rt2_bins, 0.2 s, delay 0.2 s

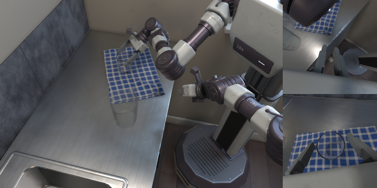R 448 -479 88, 75 -13 -64, -18 -98 -1, 104. L 358 -98 131, 3 -67 -74, -93 25 -27, 20. Camera 837 351 869, -33 -55 -76, -85 52 0

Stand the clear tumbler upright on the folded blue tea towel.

0 139 129 156 125 123 128 0 128 128 128 128 128 128 205
